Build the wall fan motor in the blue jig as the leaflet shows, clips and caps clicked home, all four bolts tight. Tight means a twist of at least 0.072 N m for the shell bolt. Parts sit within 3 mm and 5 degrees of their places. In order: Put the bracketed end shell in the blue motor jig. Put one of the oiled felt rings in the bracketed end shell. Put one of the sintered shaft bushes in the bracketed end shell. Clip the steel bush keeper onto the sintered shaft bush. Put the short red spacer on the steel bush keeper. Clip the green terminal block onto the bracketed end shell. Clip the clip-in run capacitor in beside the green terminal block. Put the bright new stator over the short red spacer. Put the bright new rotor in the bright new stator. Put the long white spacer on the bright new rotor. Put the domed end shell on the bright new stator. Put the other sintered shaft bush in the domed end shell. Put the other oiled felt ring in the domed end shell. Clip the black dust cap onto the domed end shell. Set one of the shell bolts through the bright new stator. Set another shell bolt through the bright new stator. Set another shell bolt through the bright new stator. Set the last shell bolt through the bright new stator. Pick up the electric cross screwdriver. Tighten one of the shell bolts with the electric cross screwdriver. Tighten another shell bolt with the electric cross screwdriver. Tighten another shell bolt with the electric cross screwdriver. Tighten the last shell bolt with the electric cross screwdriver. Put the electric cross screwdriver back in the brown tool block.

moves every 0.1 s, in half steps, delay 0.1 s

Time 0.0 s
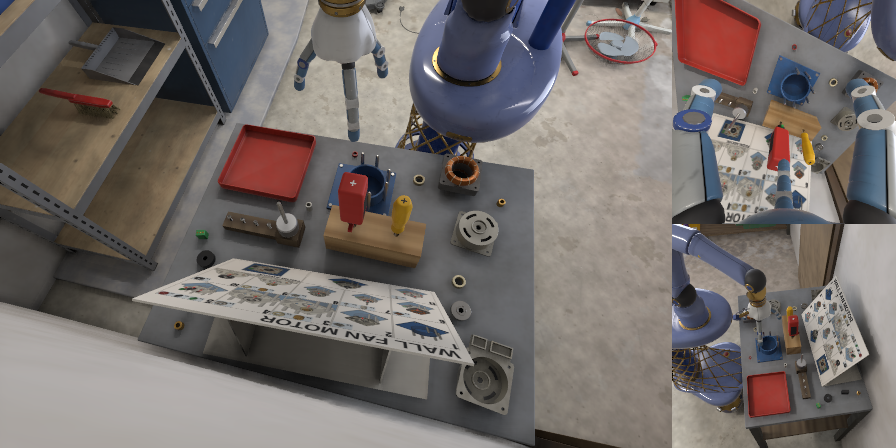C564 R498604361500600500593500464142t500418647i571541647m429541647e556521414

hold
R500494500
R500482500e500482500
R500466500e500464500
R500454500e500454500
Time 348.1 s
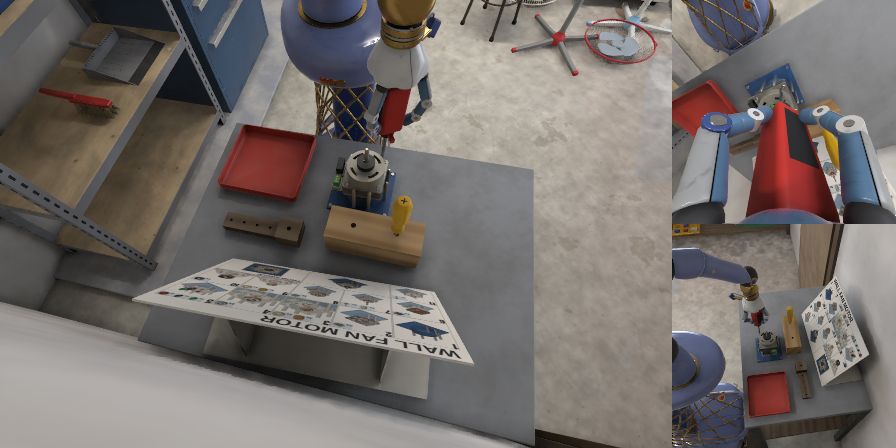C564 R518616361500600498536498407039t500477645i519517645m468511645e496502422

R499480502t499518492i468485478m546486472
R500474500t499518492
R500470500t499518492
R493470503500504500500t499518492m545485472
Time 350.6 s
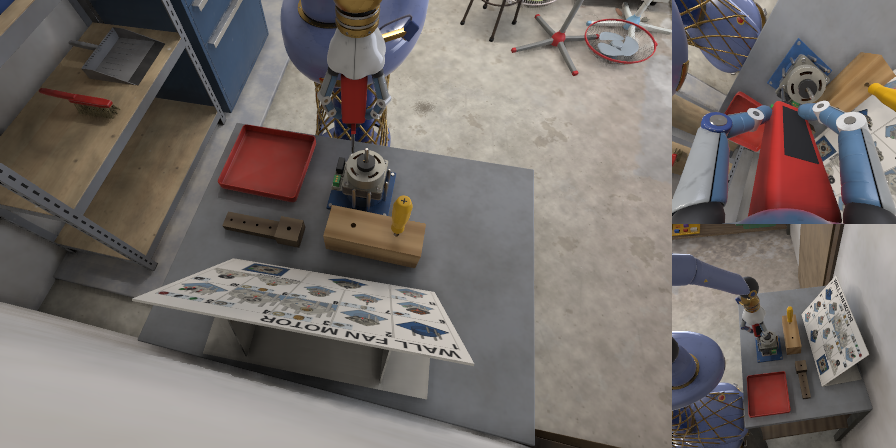C564 R502614365498600498489498401038t500477645i524513645m473515645e493500429

R494504501497500498500t498515493
R496504502t498515493m544485471
R499502502t498515493
R500502500t498515493i462490477
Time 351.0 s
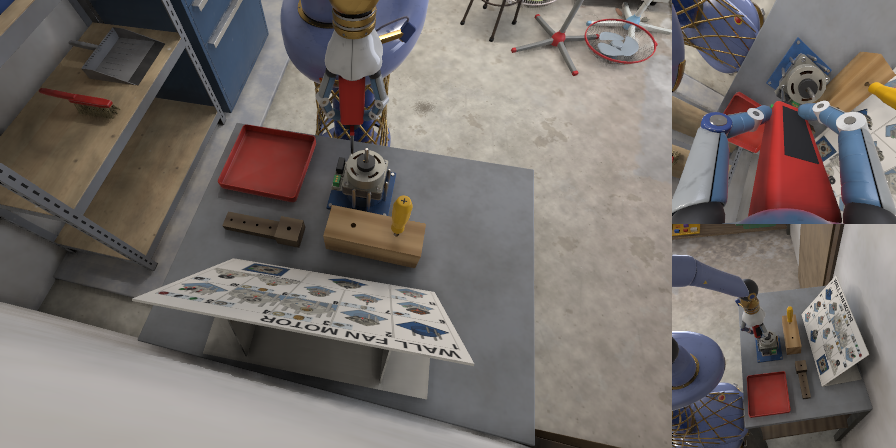C564 R501616366499600497489497401039t500477645i524513645m473515645e492500429

R500504500t498515493
R500506500t498515493
R500506500t498514494
R500508500t498514494m544485472
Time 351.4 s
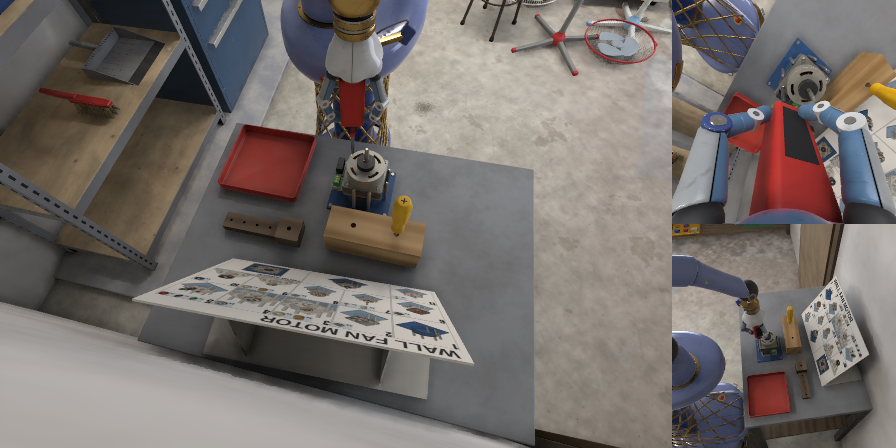C564 R501616365499600497489497401038t500477645i524514645m473516645e492500428

R499510502t498514494
R499510502t498514494
Rt498514494i461490477
Rt498514494
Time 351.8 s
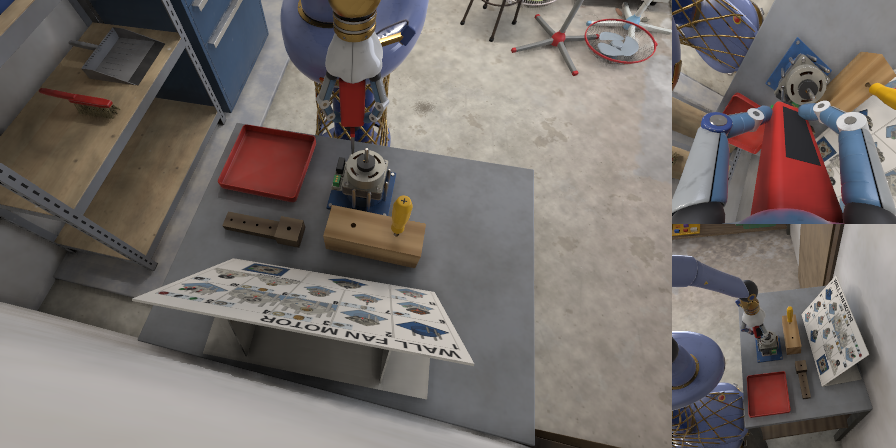C564 R501617366499600496489496401038t500477645i524514645m473516645e492500428

R500510500t498514494
Rt498513494
Rt498513494
R499510502t498513494
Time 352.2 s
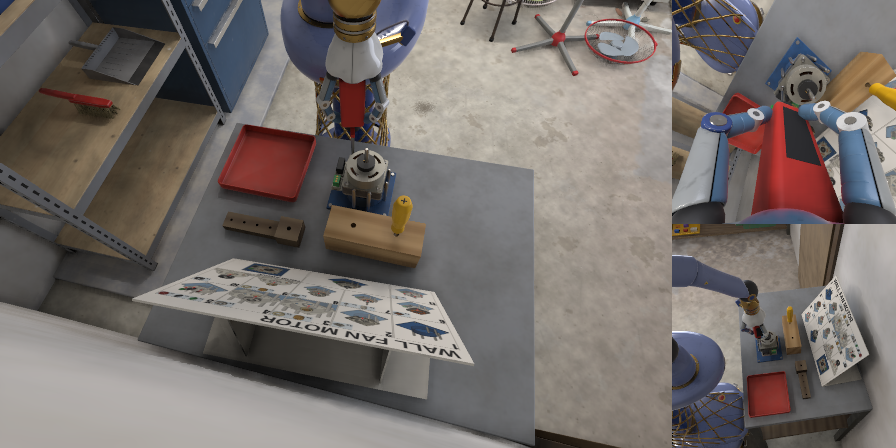C564 R501617365499600496489496401038t500477645i524514645m473516645e492500428

Rt498513495m544485472
Rt498513495
Rt498513495
R500510500t498513495
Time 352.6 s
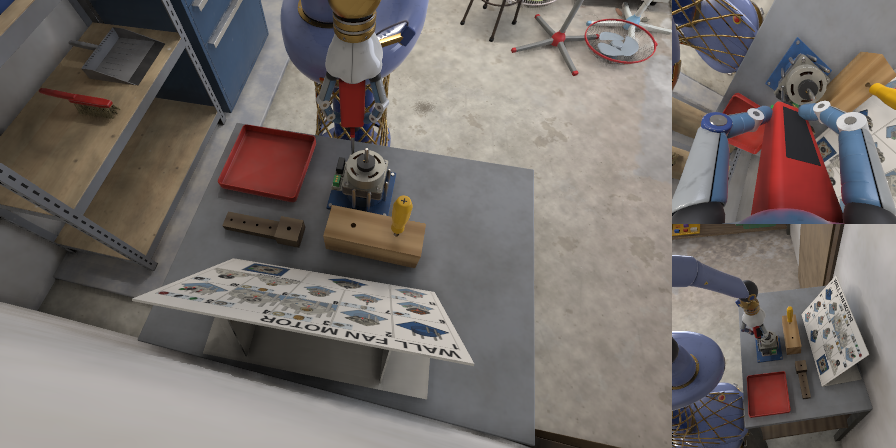C564 R501617366499600496489496401038t500477645i524514645m473516645e492500428

Rt498513495
Rt498513495
Rt498513495
Rt498513495
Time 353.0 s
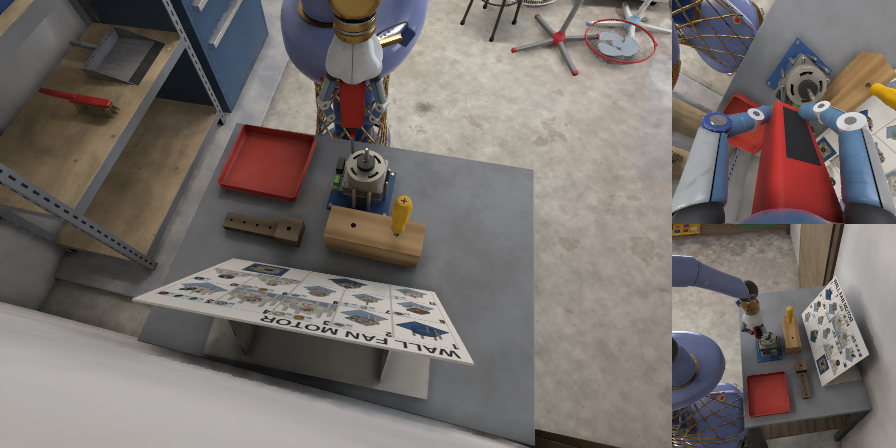C564 R501617365499600497489496401038t500477645i524514645m473516645e492500428

Rt498513494
Rt498513494
Rt498513494
R499508502t498513495m544486472
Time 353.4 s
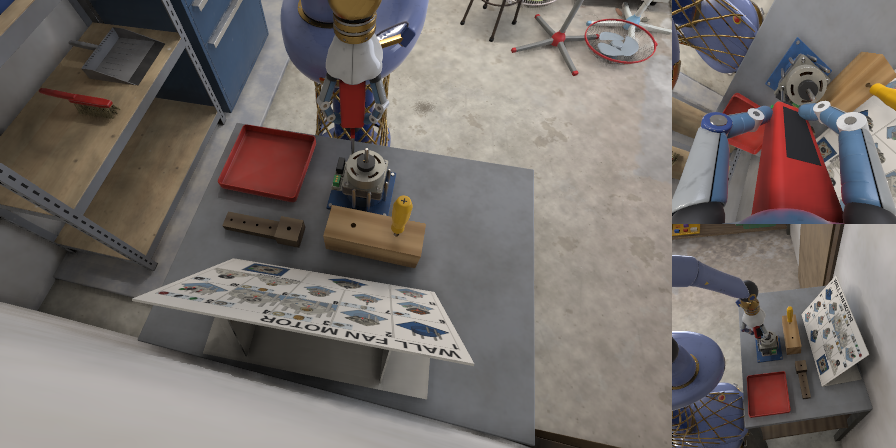C564 R501617365499600497489497401038t500477645i524514645m473516645e492500428

Rt498513495
Rt498513495
Rt498513494
R500508500t498513494i461489476
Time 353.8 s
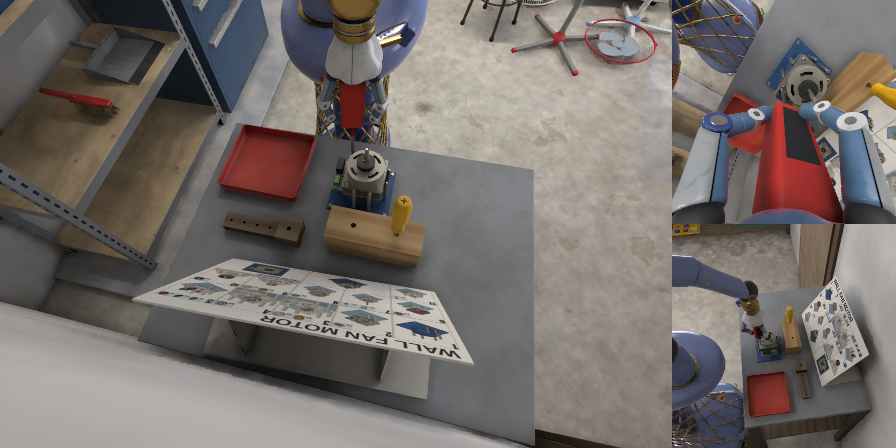C564 R501617366499600497489497401038t500477645i524514645m473516645e492500428

Rt498513494
R499508502t498513495
R499508502t498512495
Rt498512495
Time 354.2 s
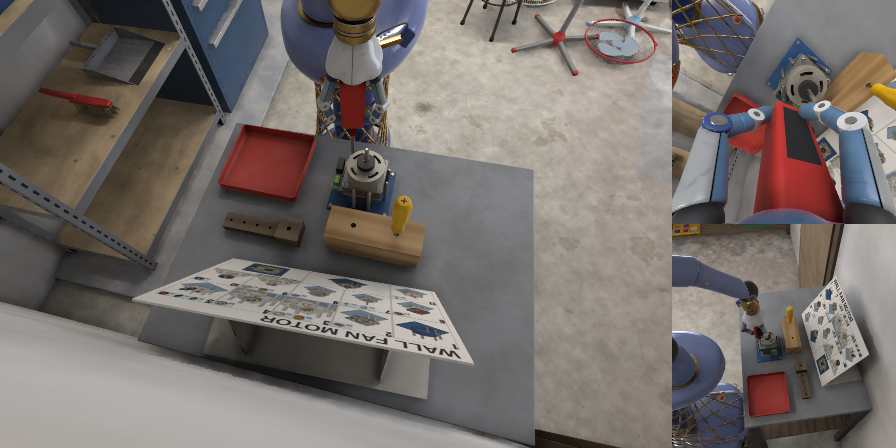C564 R501618366499600496489496401039t500478645i524514645m473517645e492500428

Rt498513494
Rt498513494
Rt498512495
Rt498512495
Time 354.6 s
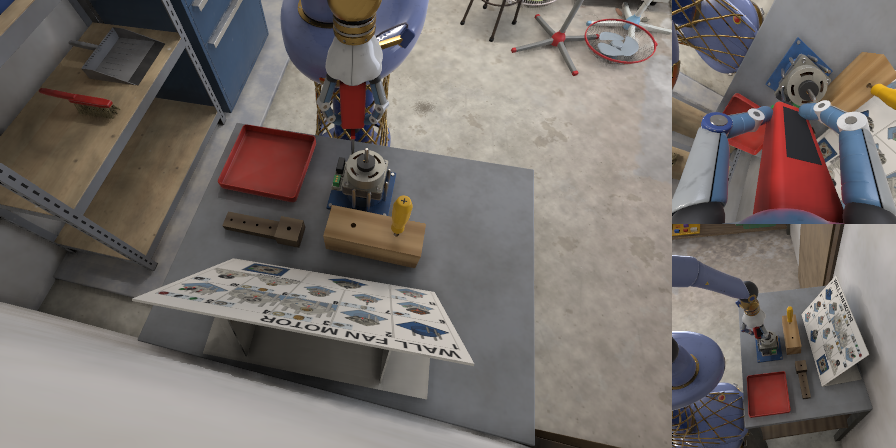C564 R501618365499600497489497401039t500478645i525513645m474518645e492500427

Rt498512495i460490476
Rt498512495m543483471
R500506500t498512495
R500508500500502500500t498512495m542481471
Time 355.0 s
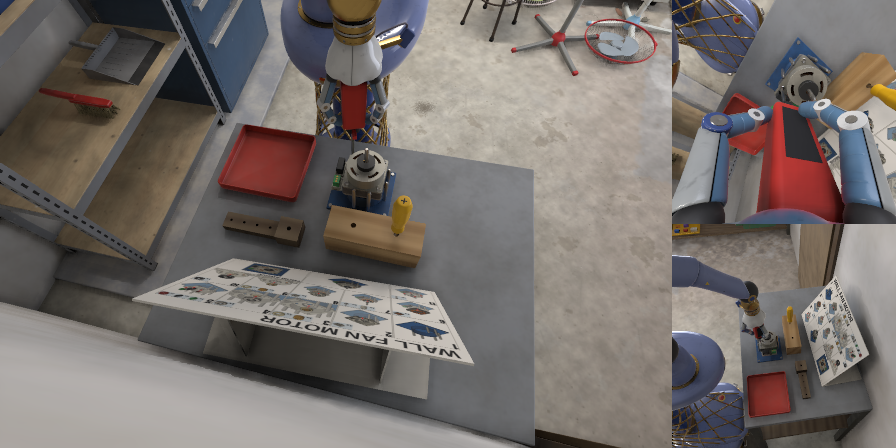C564 R501618366500600497490497401039t500478644i526512645m476519645e492500427

Rt498512494i458492476m542480470
Rt498513494i457494476m540478470
Rt498512495m539477471
Rt498512495i456496476m538475470
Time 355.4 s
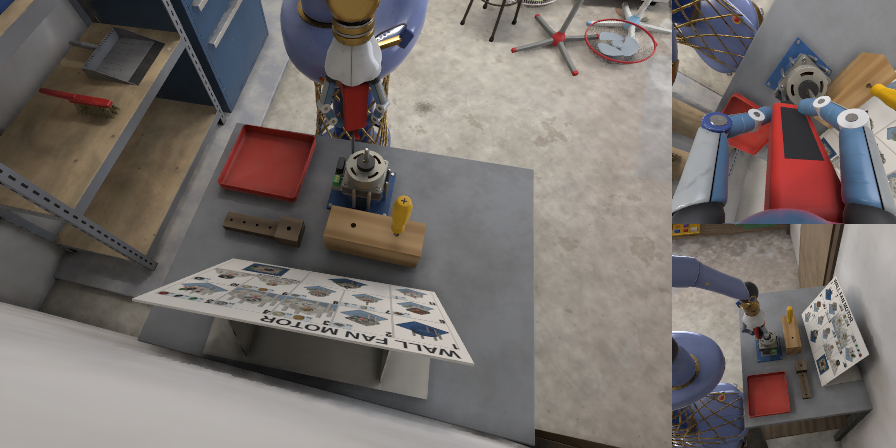C564 R501618365500600496490496401039t500478644i529509645m479523644e492500427

Rt498512495m538473470
Rt499513495i455498477m536472472
R502506501t499513495m535472472
Rt499513494m536471471
Rt499514494m536470470
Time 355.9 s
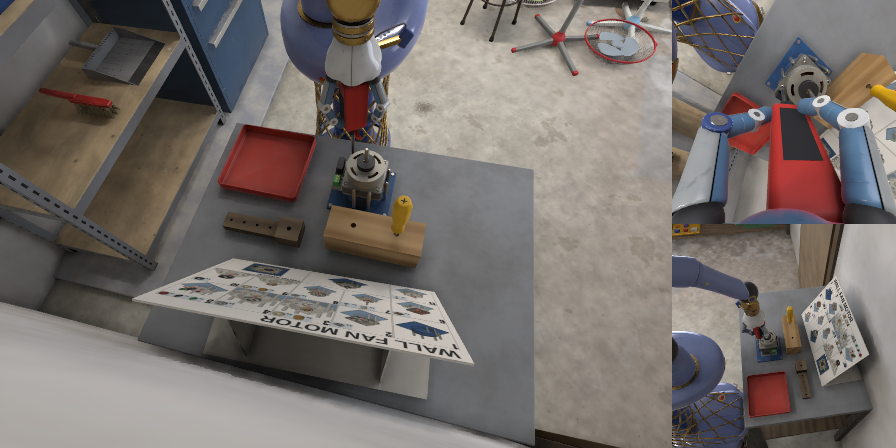C564 R501618365500600496491496400039t500478644i529509644m480523644e492500427

hold
R502502501t499514494i456499477m535470471
R502498501501502498500
R501496503501490498500t499515493m535469470
R499496502500476500500
R499496502500470500500t499516493i456499477m534470471
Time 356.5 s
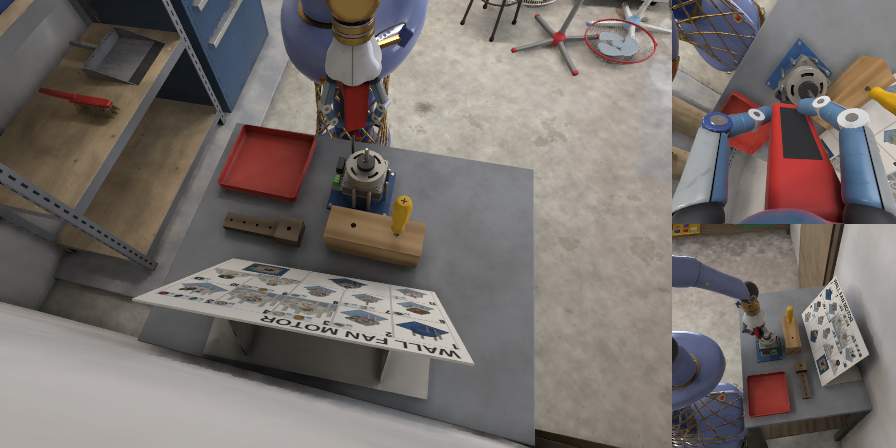C564 R501618365500600497495497400039t500478644i528509645m478522645e492500428

R498496503500470500500t499516493m534472473
R496496502500474500500
R497496501500476500500t499517492i460495478
R497494501500480500500
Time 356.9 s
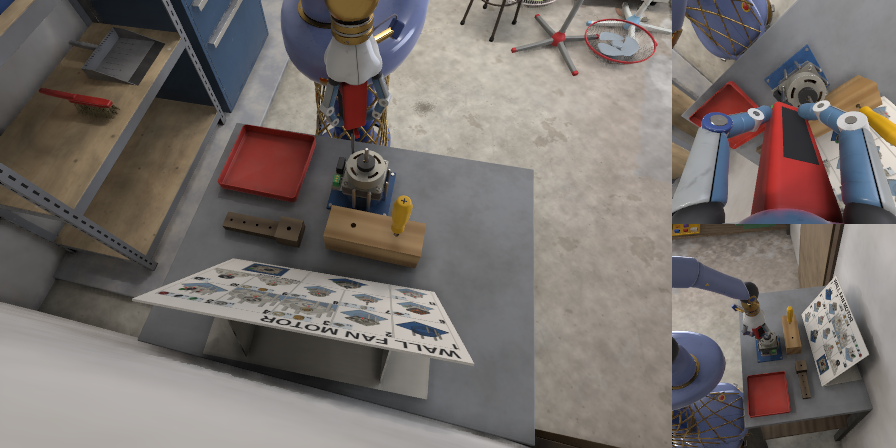C564 R501618366501600497518497402038t500477645i523513644m472515645e492500428

R497494501500482500500t499517492i463493479m541479472
R499494502500484500500
R499494502499486502500t499517492m543482472
R500496500499490502500t499516492i465490479
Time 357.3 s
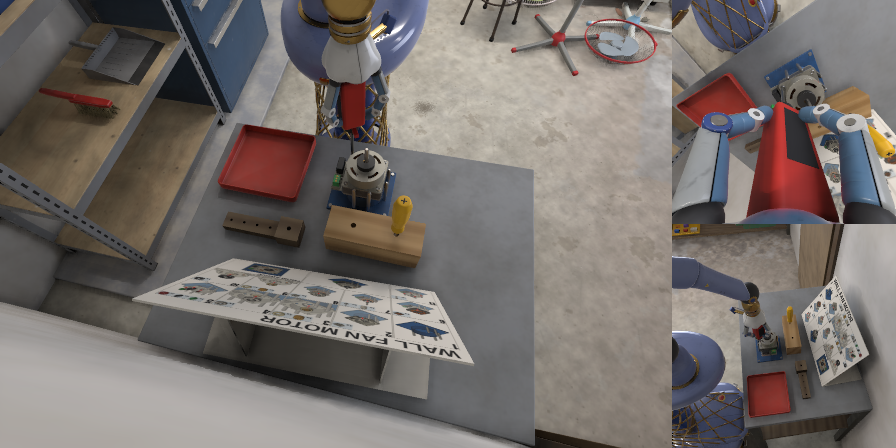C564 R501617366502600497533497406038t500477645i521516644m470512645e491500428

R500498500502496501500t499516492m544484472
Rt499516493
Rt498516493i466489479
Rt498515493m544485472
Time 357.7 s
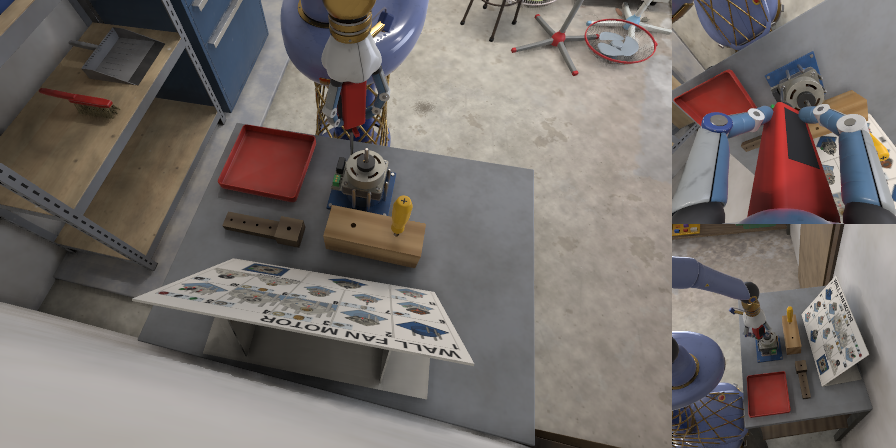C564 R501617366502600498536497407038t500478645i521516644m470512645e491500428

Rt498515493m545485472
Rt498515493i466489479
R500496500t498515493m545485471
R500492500t498515493m545486471
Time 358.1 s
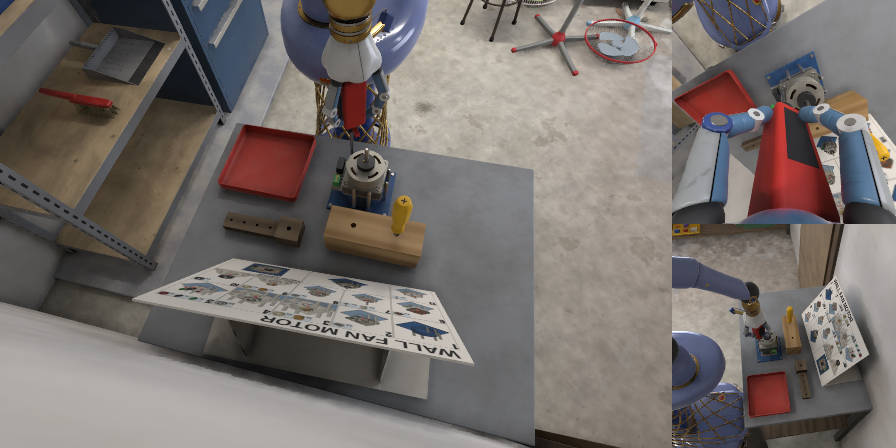C564 R501617366501600498536497407038t500477645i521515644m470513645e491500428

R500488500t498515493i465489479
R499486502t498515493
R499484502t498515493
R498478499t498515493i465488479m545486471
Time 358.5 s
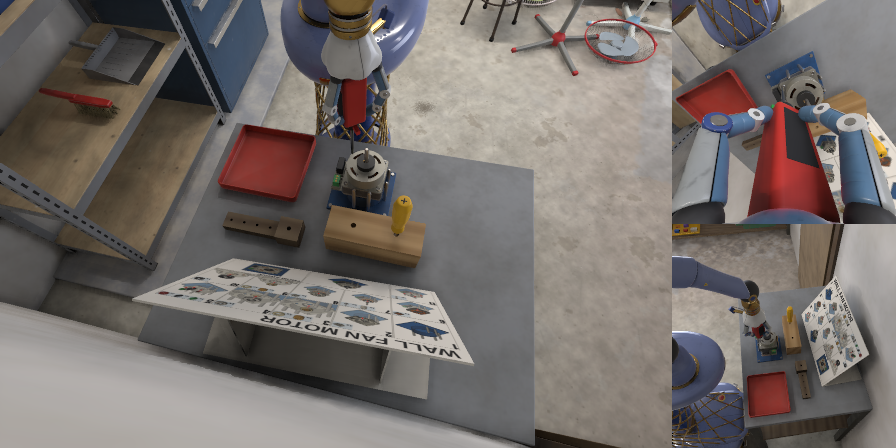C564 R501615366501600498536497407038t500477645i522515644m471513645e491500429

R496466492t498515493
R491460482500504500500t498515493m545487471
R478470457500518500500t498514493
R469486434500530500500t498514493i464489478m545486471
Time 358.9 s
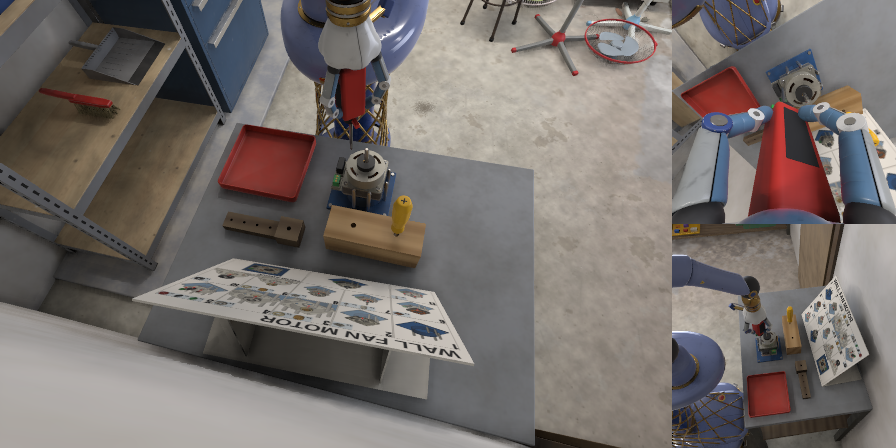C564 R500609364502600497535497406038t500477645i522514645m471514645e491499432

R469502427500536500500t498514493
R478508432497538501500t498514494
R489510437497538501500t498514494m545486471
R500510438498538499500t498513494i463489478
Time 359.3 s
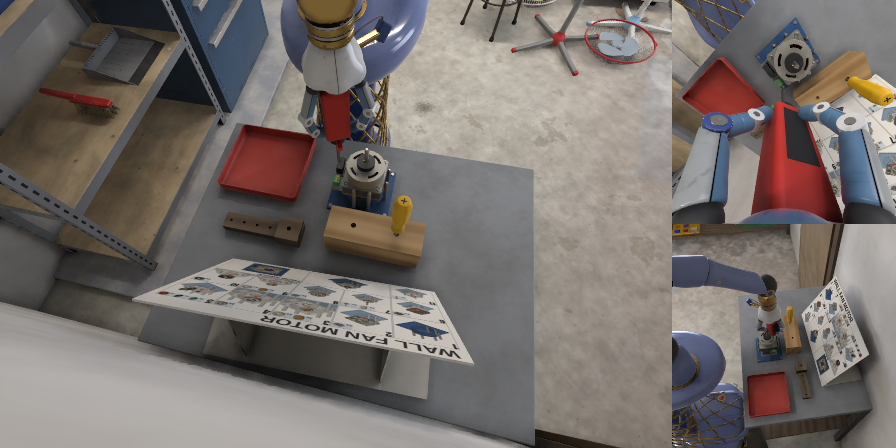C564 R494609349501600497508497400038t500478645i523514645m472515645e489504418

R510512437500538500500t498513494
R520512437497538501500t498513494
R529514435497536501500t498513494
R532518437497532501500t498513494m545487471
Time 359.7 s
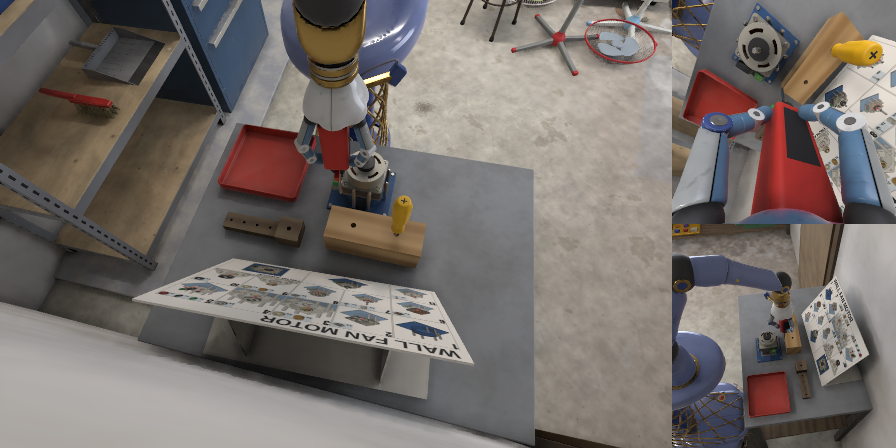C564 R496612335500600497480497402038t500478645i523514645m472515645e492510406

R525524452498522499500t498513494
R517524471498512499500t498513494i462489477
R508514488t498513494
R504504498t498513494
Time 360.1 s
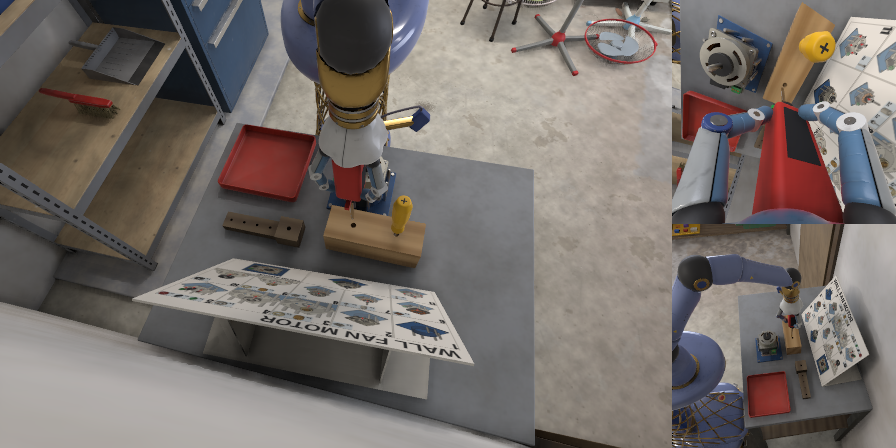C564 R500617326500600497467497406038t500478645i523514645m472515645e494515400

R500500500t498513495
Rt498513495m545487471
Rt498512495
Rt498512494
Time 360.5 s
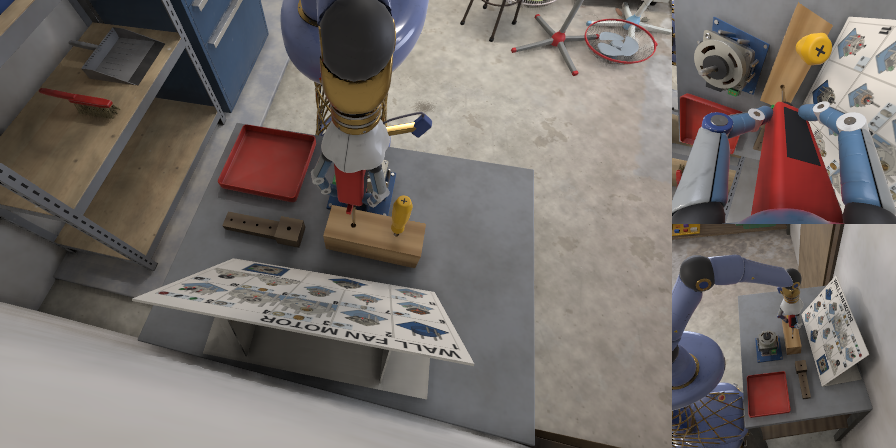C564 R501618326500600497467497406038t500478645i523514645m472515645e494515399

Rt498512494
Rt498512494
R501498503t498512495
R502506504499500502500t498512495
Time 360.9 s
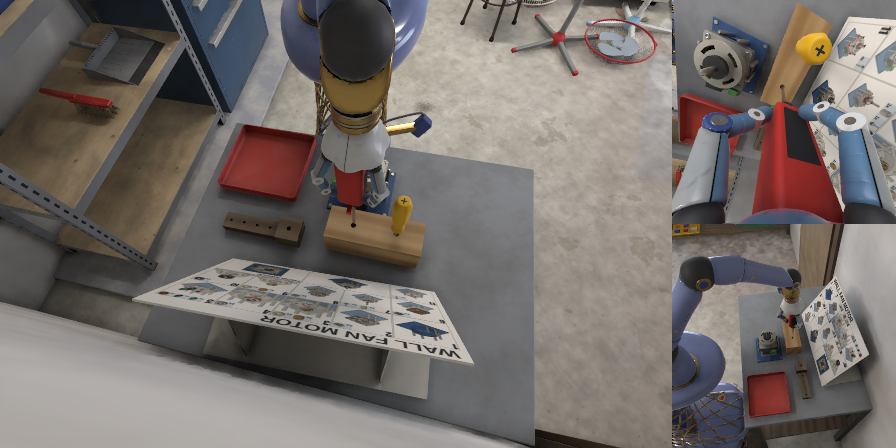C564 R501618326500600497467497406038t500478645i523514645m472515645e494515399

R502516504498498503500t498512495m546487471
R501522503t498512494
R501524503t498512494
R499536502t498512494i461489476
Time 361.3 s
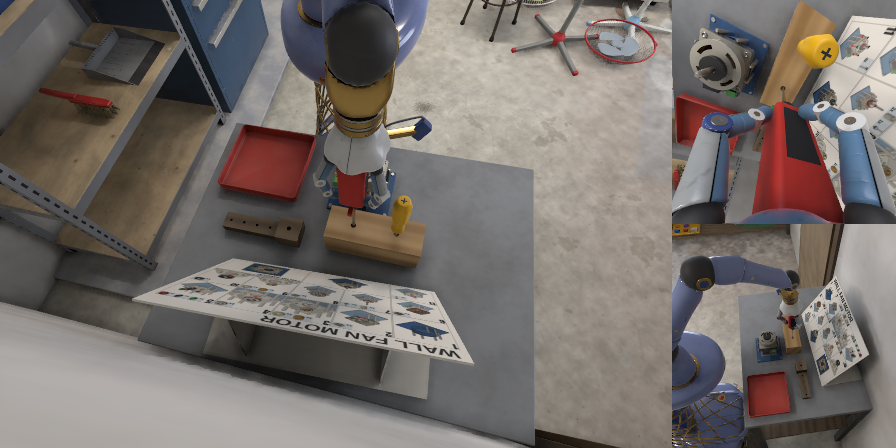C564 R501621326498600496468495406038t500478645i524514645m473516645e495516398

R500550500t498512495
R500552500t498512495
R500544500t498512495
R499530502t498512495
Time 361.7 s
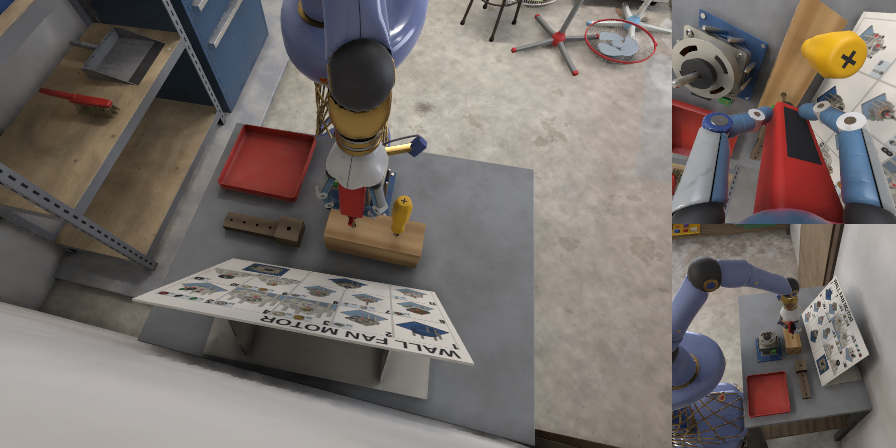C564 R501631326498600496468496406038t500478645i524514645m473516645e495519394

R499518502t498512495
R500506500t498512495
R500500500t498512495
Rt498512495
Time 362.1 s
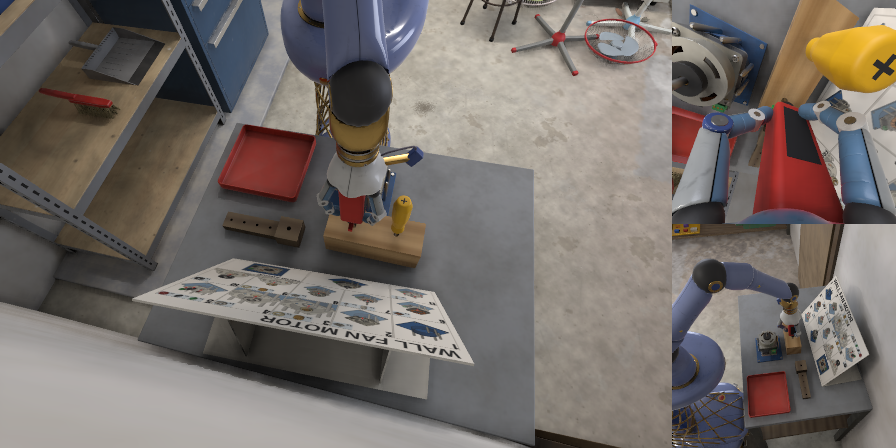C564 R501635326498600496468496406038t500478645i524514645m473516645e496521392

Rt498512495
Rt498512495
Rt498512494
Rt498512494
Rt498512495
R500500500t499509496i469487483m537485479
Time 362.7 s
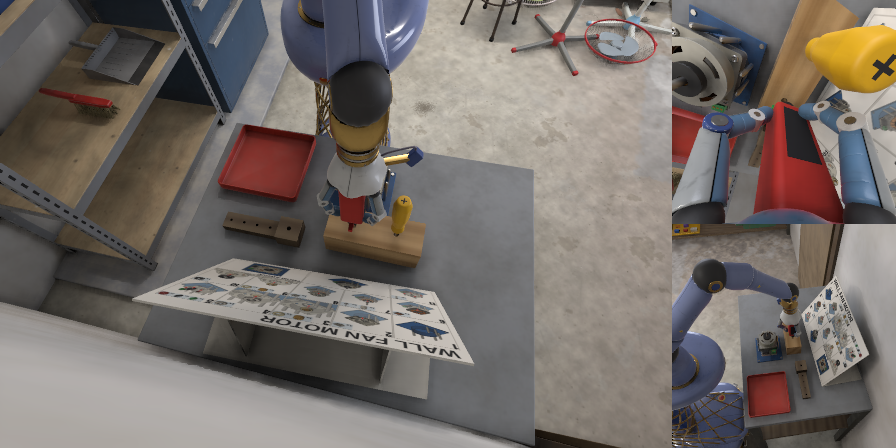C564 R501636326498600496468495406038t500478645i524514645m473517645e496521392

Rt499503499i488497496m514496496
Rt500500499i500501500m500501500
Rt500500499i500502500m499501500
Rt500499500i500502500m499501500
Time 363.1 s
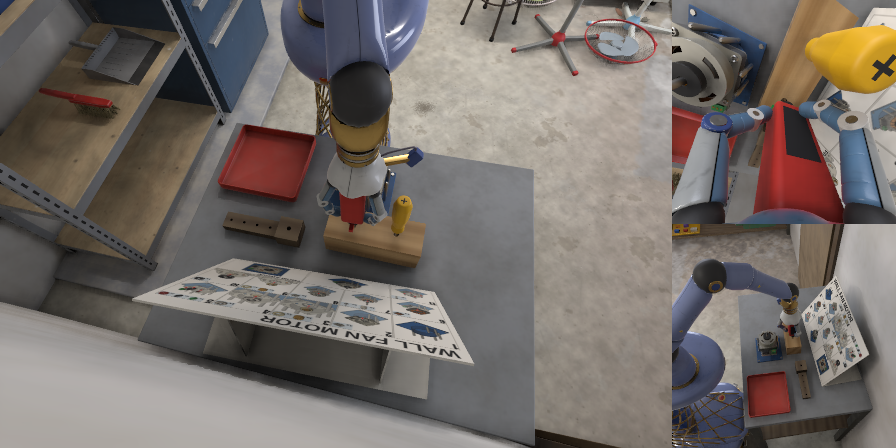C564 R501636326498600496468495406041t500477645i526514646m472517646e496521392

Rt500498500i500502500m499501500
Rt500492501i504503500m496502500
Rt500487501i508506500m491505500
Rt500489501m492504500
Rt500493501i504502501m497501501
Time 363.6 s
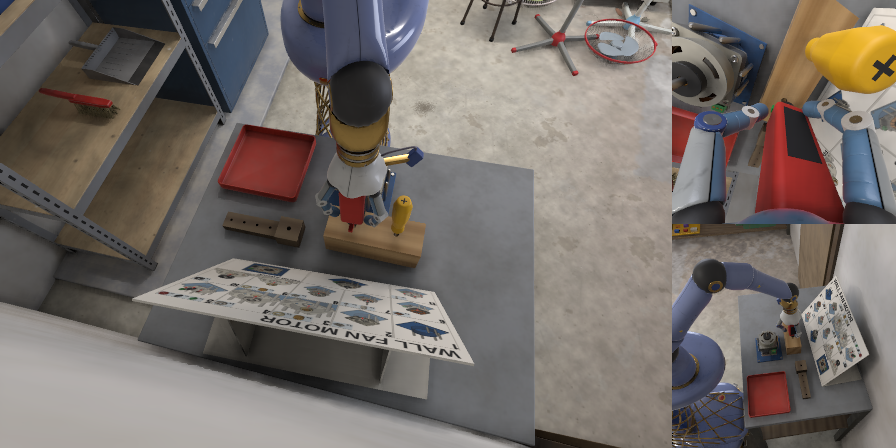C564 R501636326498600496468495406054t500469646i530517646m467520646e496521392

Ri501500501m501499501
Rm503498500
R500498500t500499500
R499486502
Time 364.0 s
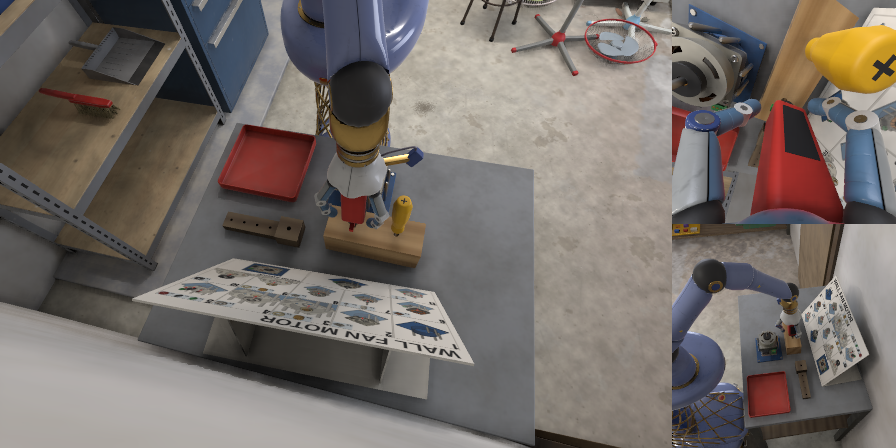C564 R501636326498600496468495406062t500462647i534519647m465520646e496521392

R501474503m501499500
R501464503
R502458501
R501446503
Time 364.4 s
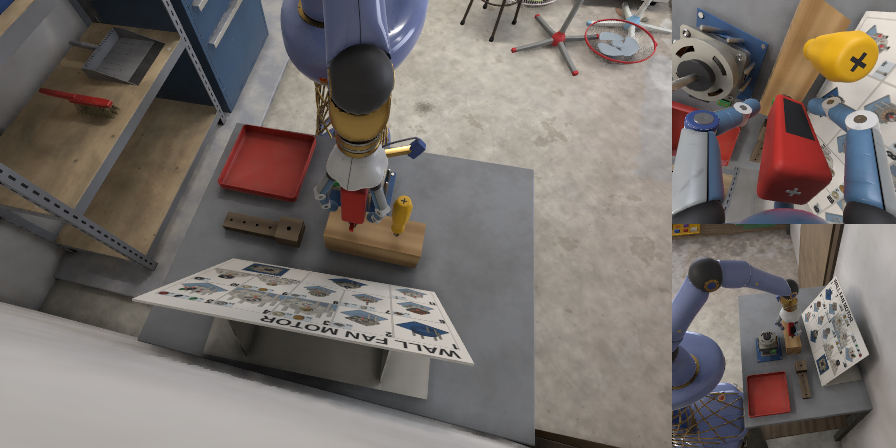C564 R501630327498600496468495406062t500461646i534519647m466520646e495519394

R501432503
R501422506
R501422506
R501424503
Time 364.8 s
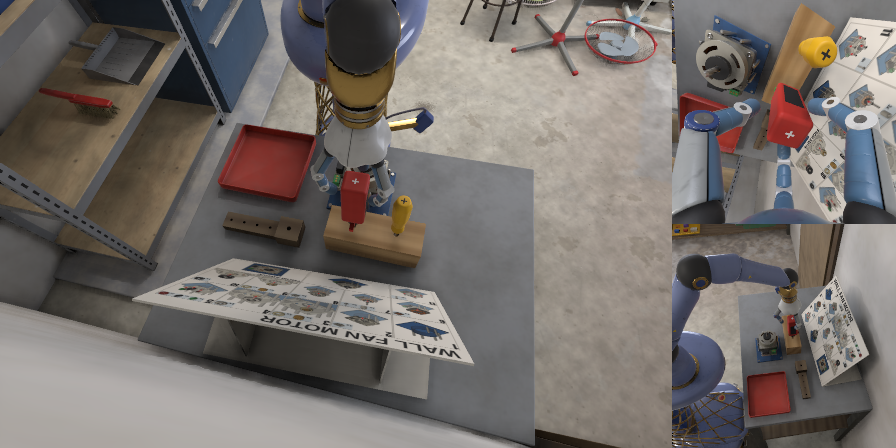C564 R501615327498600495468495406062t500461646i534519647m466519646e495514401

R501432503
R501450503
R502468501
hold
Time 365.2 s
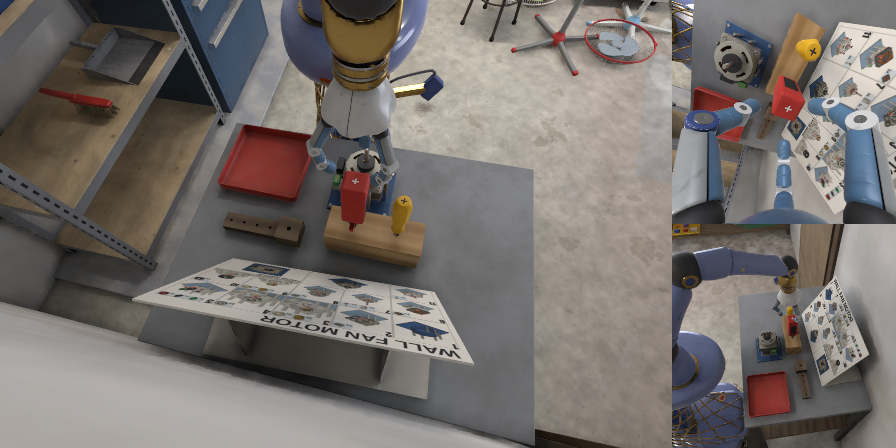C564 R502603328498600495468495406062t500461646i534519647m466519646e495510406

R500496500
hold
hold
hold
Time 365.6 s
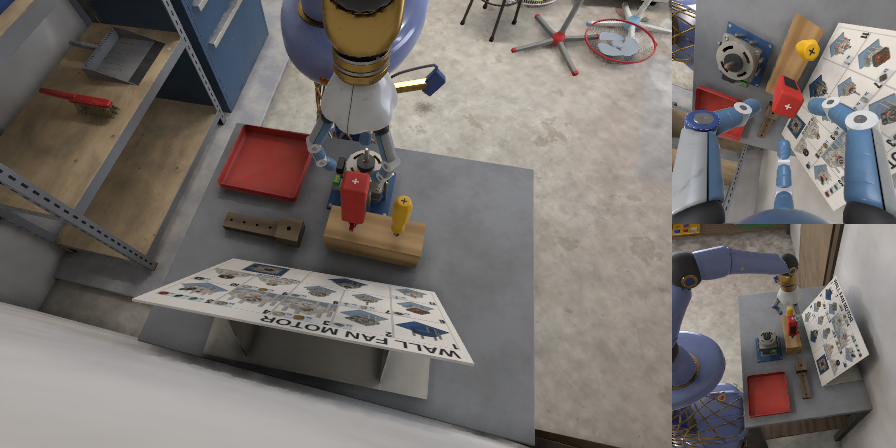C564 R502602328498600496468495406062t500461646i534519647m466519646e495510406

hold
hold
hold
hold
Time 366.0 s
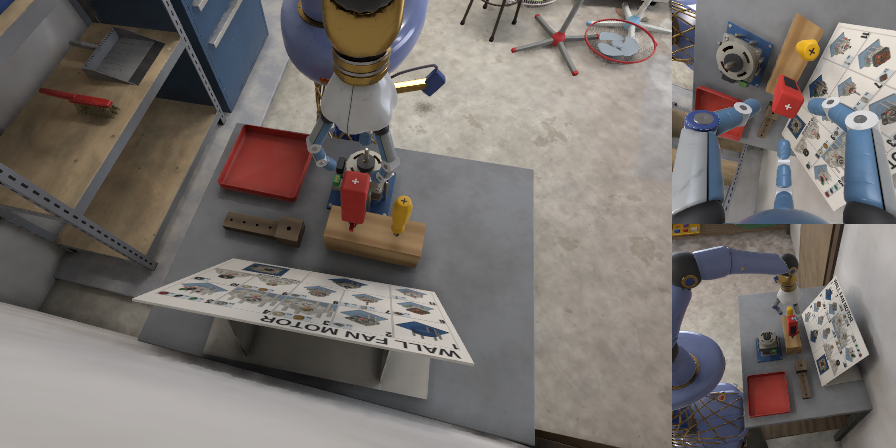C564 R502602328498600496468495406062t500461646i534519647m466519646e495510406

done
